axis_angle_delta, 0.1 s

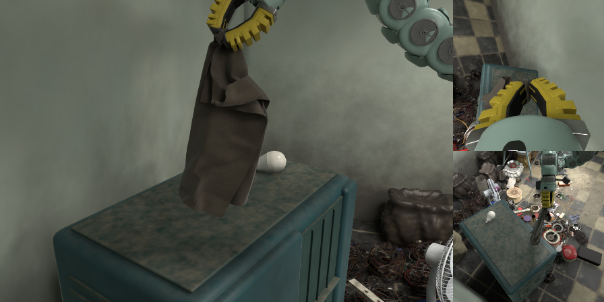R 582 -362 387, 68 -17 -71, 47 -64 60, 4. Camera 867 180 427, -44 -83 -34, -88 47 0

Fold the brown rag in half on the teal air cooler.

position: -0.7 -0.5 -0.3; rotation: 0.62 -0.15 -0.77 3.2; gripper: 0.6
